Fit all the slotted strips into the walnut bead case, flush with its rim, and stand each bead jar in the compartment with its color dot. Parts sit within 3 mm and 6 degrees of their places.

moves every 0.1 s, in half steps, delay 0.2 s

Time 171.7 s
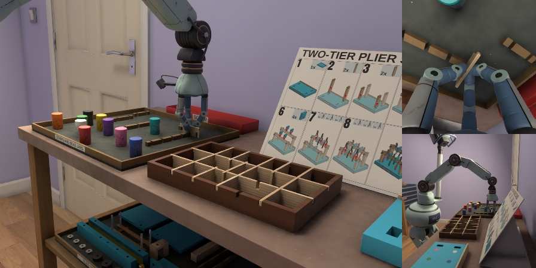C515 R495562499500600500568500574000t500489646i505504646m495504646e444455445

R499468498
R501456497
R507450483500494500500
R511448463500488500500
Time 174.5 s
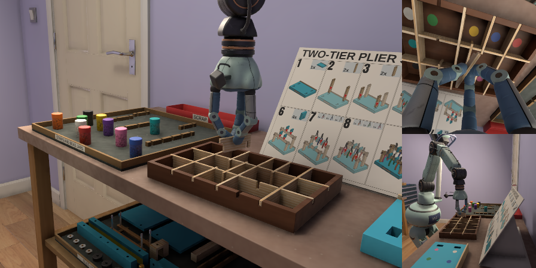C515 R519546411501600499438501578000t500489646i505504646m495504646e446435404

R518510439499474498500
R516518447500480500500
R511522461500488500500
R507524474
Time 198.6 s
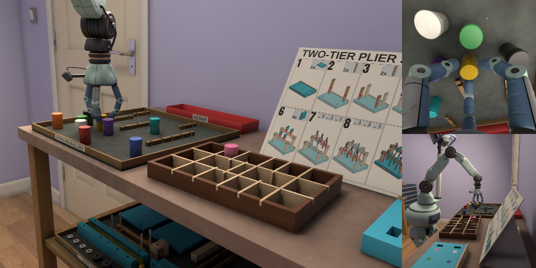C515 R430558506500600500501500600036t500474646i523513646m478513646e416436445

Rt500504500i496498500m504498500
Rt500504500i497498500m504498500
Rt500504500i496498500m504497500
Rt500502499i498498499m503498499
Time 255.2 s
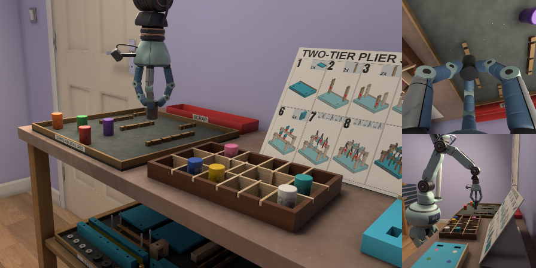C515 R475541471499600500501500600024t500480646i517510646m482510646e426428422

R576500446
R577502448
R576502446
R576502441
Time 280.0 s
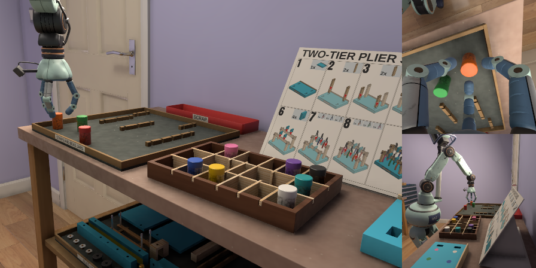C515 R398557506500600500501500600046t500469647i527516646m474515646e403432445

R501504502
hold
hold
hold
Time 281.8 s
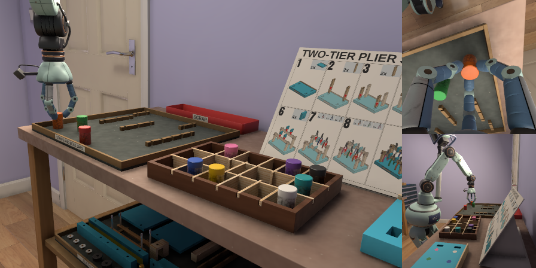C515 R398558506500600500501500600024t500481646i519511646m483510646e403433446

hold
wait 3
R499496498
R499490498
R500482500
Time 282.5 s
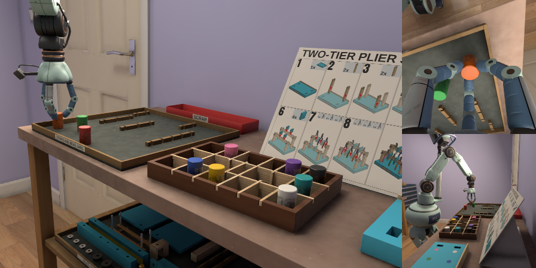C515 R398558506500600500501500600024t500481646i519511646m482510646e403433445

R500476500
R500466500
R504454498
R518448491
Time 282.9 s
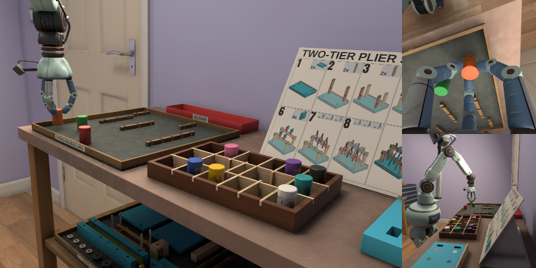C515 R398554506500600500501500600024t500481646i519511646m482510646e402430442

R536448482
R556464469
R572482461
R578494458
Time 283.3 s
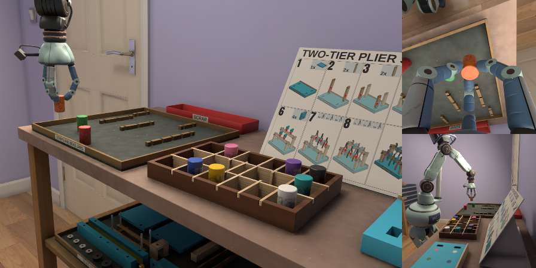C515 R403543503500600500501500600024t500481646i519511646m482510646e405426433

R580498455
R586498454
R587500456
R588498457
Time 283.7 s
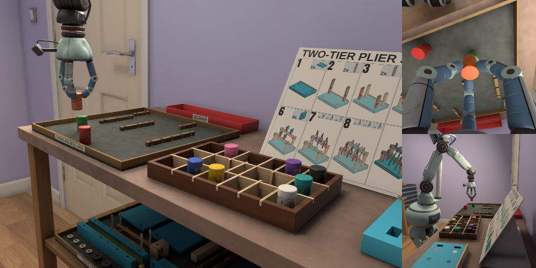C515 R421541493499600500501500600024t500481646i519511646m482510646e409423426

R586498457
R584500457
R582500458
R584500457
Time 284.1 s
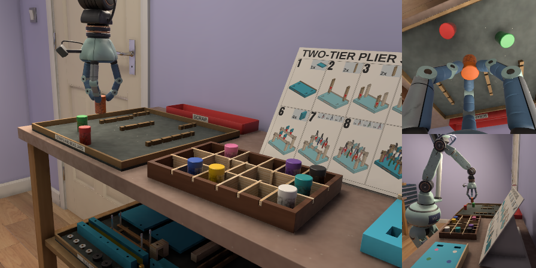C515 R440541483499600500501500600024t500481646i519511646m482510646e414423421

R584500457
R583498460
R581498461m513494494
R580498459
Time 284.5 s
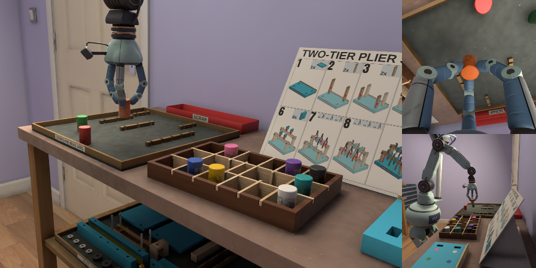C515 R458541474499600500501500600024t500481646i519511646m482510646e419424419

R582500458
R580500459
R579500457
R583500456
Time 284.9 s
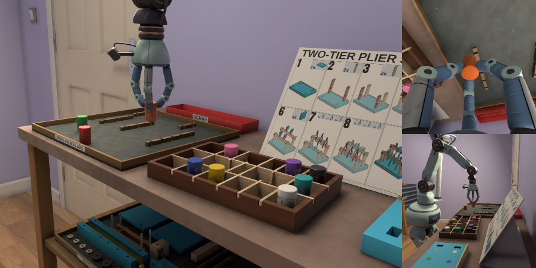C515 R476541464499600500501500600024t500481646i519511646m483510646e425426418

R583500456
R583502456
R582504458i486494494
R573510463
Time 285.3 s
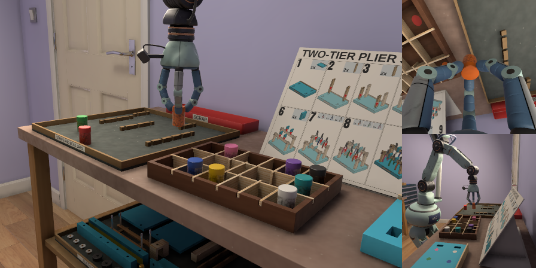C515 R494541455499600500501500600024t500481646i519511646m483510646e434430417

R559516470
R537524481
R518528491
R505522497
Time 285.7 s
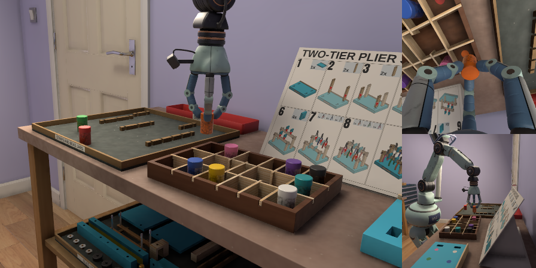C515 R508543447499600500501500600024t500482646i518511646m483510646e442435417

R500516500
R500510500
R500506500
R498504501
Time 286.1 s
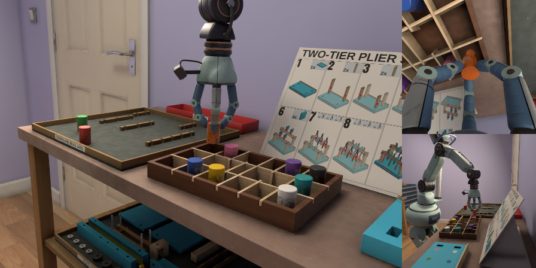C515 R510548446500600500501500600024t500482646i518511646m483510646e444437417

hold
R500500500
hold
hold
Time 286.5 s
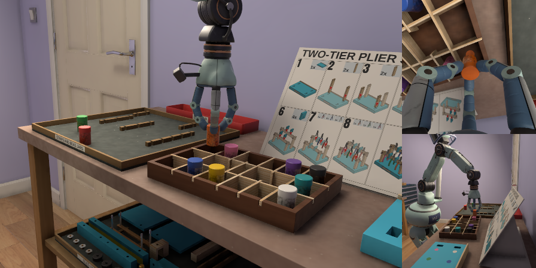C515 R510549446500600500501500600024t500482646i518511646m483510646e444437417

R501504502
R501506502
R501510502
R500516500
R498520501
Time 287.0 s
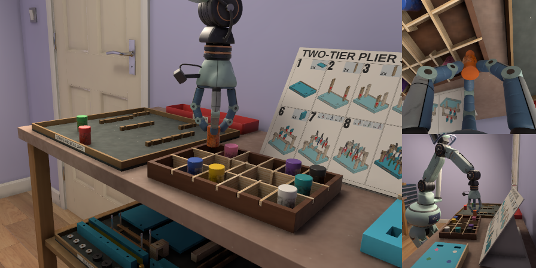C515 R510550447500600500501500600024t500482646i518511646m483510646e444438418

R498520501
R500518500
R502516499
R500514500
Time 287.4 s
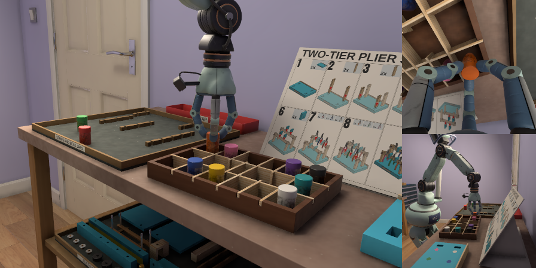C515 R510554447500600500501500600024t500482646i518511646m483510646e446439419

R500512500
R500508500
R500506500
R500504500
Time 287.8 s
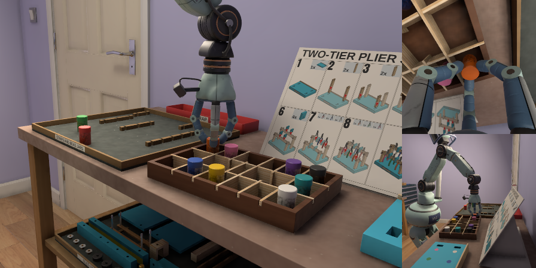C515 R510557447500600500501500600024t500482646i518511646m483510646e447441419

R501504502
hold
R500502500
hold
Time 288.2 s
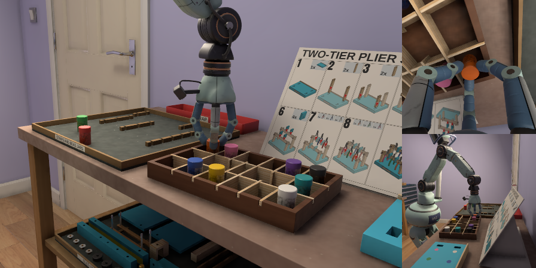C515 R510558447500600500501500600024t500482646i518511646m483510646e448441419

hold
Rt500507497i489495495m510495495
Rt500502499i496498499m504498499
Rt500499500i501500500m499500500
Rt500497500i503502500m498501500
Rt500495500i504503500m496502500
Rt500491500i507504500m493504500
Rt500493500i504502500m495503500
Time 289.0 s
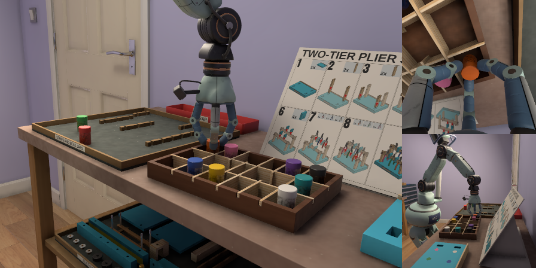C515 R510558447500600500501500600031t500478646i521513646m480512646e448441419

hold
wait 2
R500498500
R500496500
R500494500
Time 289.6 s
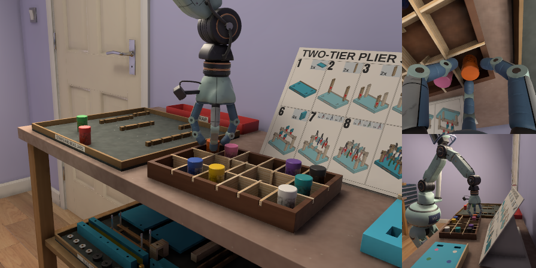C515 R510558447500600500501500600042t500471646i525515646m475515647e448441419

R500488500
R498482501
R498476501
R500472500
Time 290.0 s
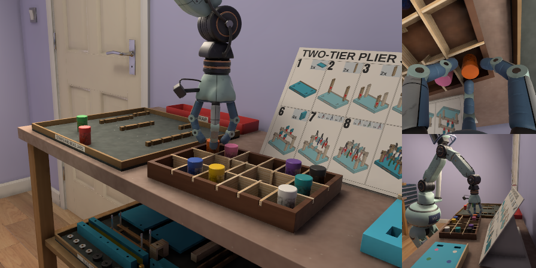C515 R510556447500600500501500600042t500471646i525515646m475515647e446440419

R502482499
hold
hold
R486488507t500498500i502501500m498501500
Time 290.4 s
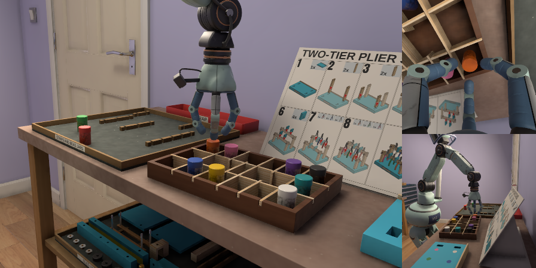C515 R510551447500600500501500600042t500471646i525515646m475515647e445438418

R466478517
R446480530
R430486542
R421492547
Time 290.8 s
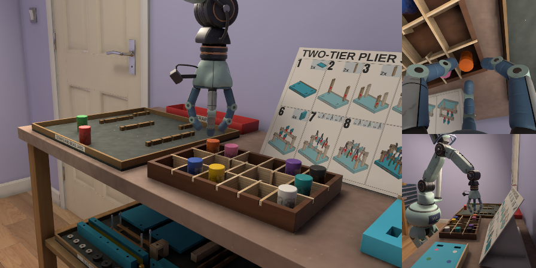C515 R505549449500600500501500600045t500470646i527516646m473515647e440435419

R416496547
R417500544
R417502544
R417502544
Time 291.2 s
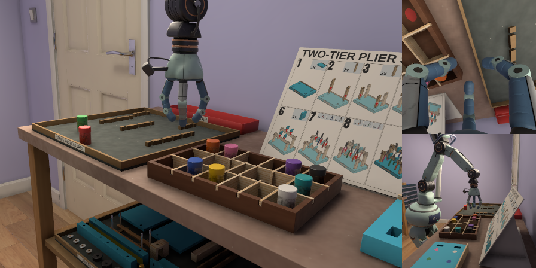C515 R487547460501600500501500600046t500469646i527516646m473516647e431430420

R416500547
R414500548
R414498548
R418498546
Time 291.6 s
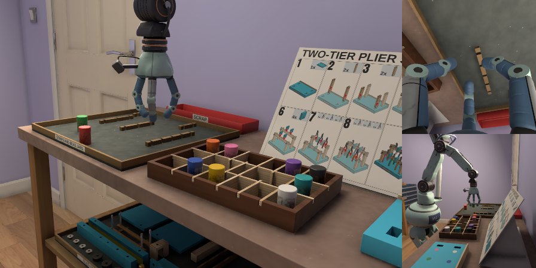C515 R469547470501600500501500600046t500469646i527516646m473516647e424427423

R419498543
R419496543
R418496546
R417498549
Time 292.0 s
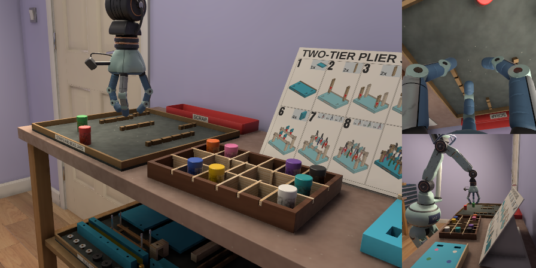C515 R451547480501600500501500600046t500469646i527516646m473516647e418425425

R417500549
R418500546
R423504543
R436516537
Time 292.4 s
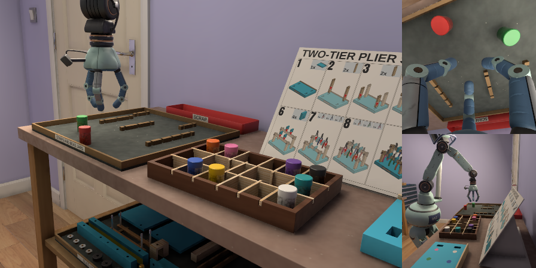C515 R432546491501600500501500600046t500469646i527516646m473516647e412426430

R448528531
R467532519
R482532509
R493528504
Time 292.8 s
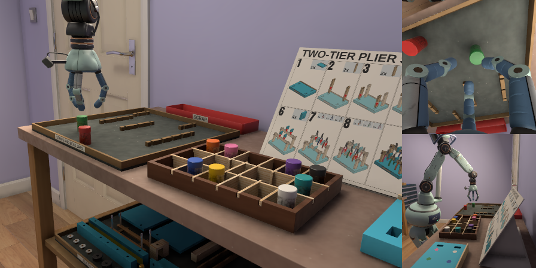C515 R419551499500600500501500600046t500469646i527516646m473516647e410429437

R498522501
R502518499
R503512501
R501508502
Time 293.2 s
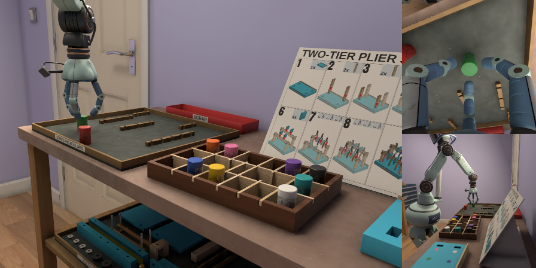C515 R418556499500600500501500600046t500469646i527516646m473516647e410431440

R498506501
hold
R500502500
hold
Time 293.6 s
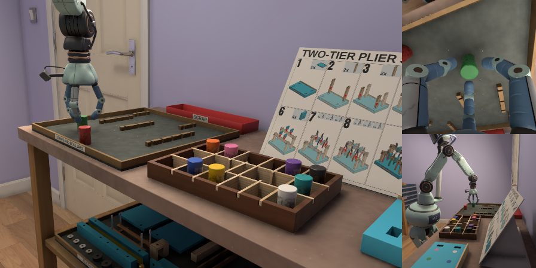C515 R418558499500600500501500600046t500469646i527516646m473516647e411432441

hold
Rt500504500i496497500m504497500
hold
Rt500504500m504498500
Rt500504500i496498500m505498500
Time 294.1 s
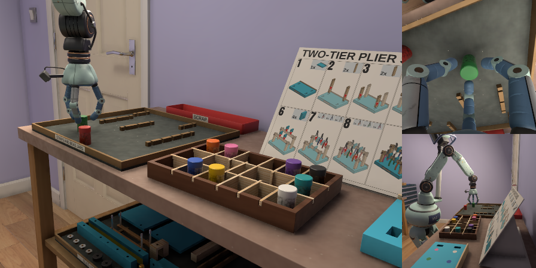C515 R418558500500600500501500600040t500472646i524514646m476514647e411432441

Rt500504500i496498500m504498500
Rt500504500i496498500m504497500
Rt500504500i496498500m504497500
Rt500504500i496498500m504497500
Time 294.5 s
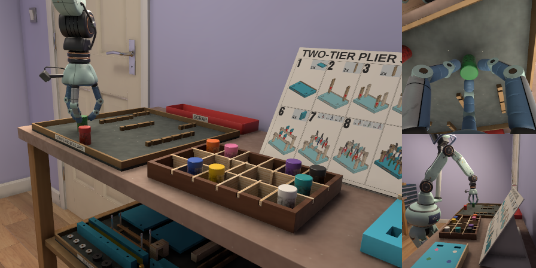C515 R418558500500600500501500600030t500477646i520512646m480511647e411432441

Rt500499500i496498500m501500500
Rt500503499i496497498m505497498
Rt500508496i491495495m511494494
hold
Rm510495495
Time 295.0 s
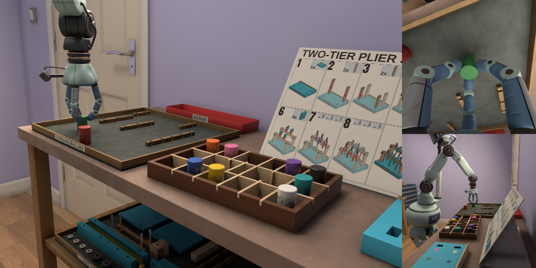C515 R418558500500600500501500600026t500479646i518510646m482510647e411432441

hold
Rt500507498m509494496
hold
hold
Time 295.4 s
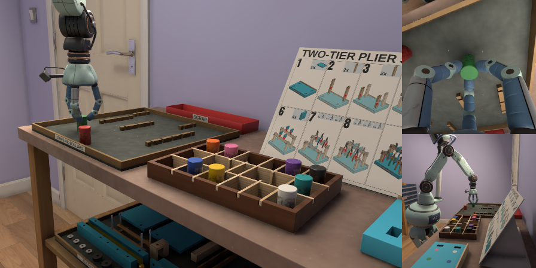C515 R418558500500600500501500600025t500479646i518510646m483510646e411432441

R500494500
R500488500
R500482500
R500476500
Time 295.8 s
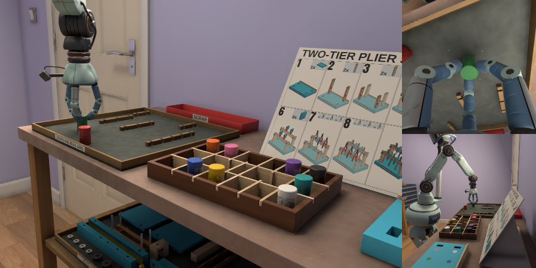C515 R418557500500600500501500600025t500479646i518510646m482510646e411431440

R500468500
R503460501
R512450489
R524446472
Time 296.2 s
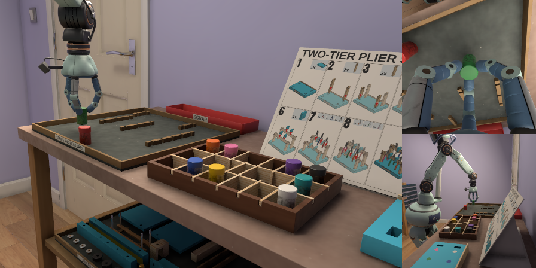C515 R418550500500600500501500600025t500479646i518510646m482510646e410428436

R544460455
R560480445
R567492437
R566496435
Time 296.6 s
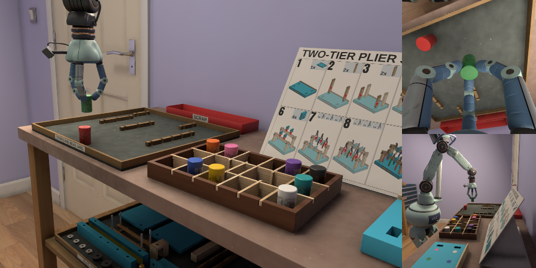C515 R427542491500600500501500600025t500479646i518510646m482510646e410423426

R564496436t500509496i490494495m511492494
R564498436t500510496i488493495m512491494
R564498436t500511495i488493494m513491493
R565498433
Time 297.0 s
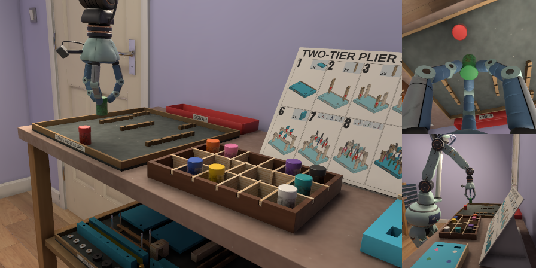C515 R441541476499600501501499600025t500479646i518510646m482510646e412421417

R568498434m513492493
R568500434
R568500436
R566500440
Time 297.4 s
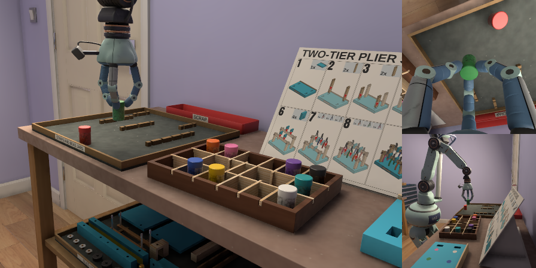C515 R456541461499600501501499600024t500480646i517510646m482510646e414420412

R567502437
R565502438
R565500438
R567500437
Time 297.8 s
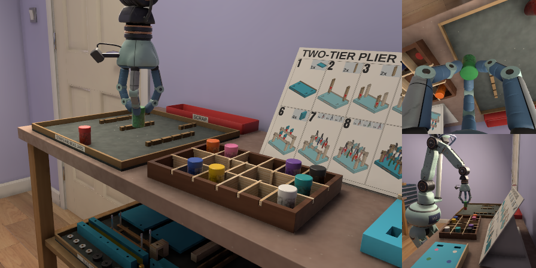C515 R470541448499600501501499600024t500480646i517510646m482510646e417421410

R567502437
R568502436
R567504437
R569504438
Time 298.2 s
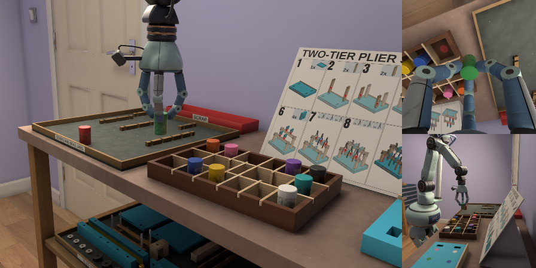C515 R484541433499600500501500600024t500480646i517510646m482510646e423422408

R569504438
R568502439
R567500437
R568500434
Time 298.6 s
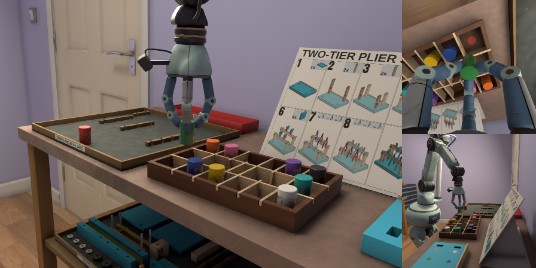C515 R499542420499600500501500600024t500480646i517510646m482510646e432426406

R568500434t500509496i491494496m511493495
R566500435t500510496i490493495m512492494
R568500434t500509496i491494496m511493495
R567504437t500508496i492495496m510494495
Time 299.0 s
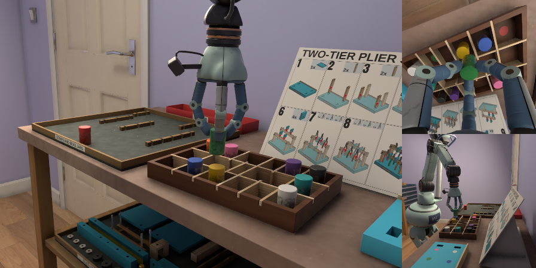C515 R514542405499600500501500600024t500480646i517510646m482510646e441431401

R559512443
R546520450t500509496i491494495m511493494
R528526468t500508497i492495496m509493495
R514526484t500507497i493495497m508494496
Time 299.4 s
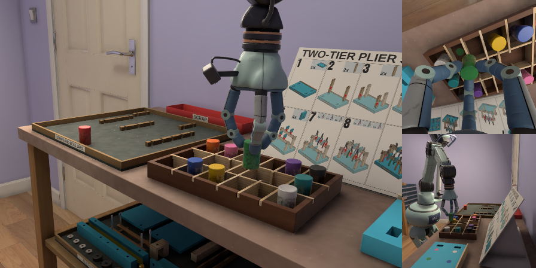C515 R526544392499600500501500600025t500480646i518510646m483510646e451438396

R506518495
R502514499
R500510500
R498506501
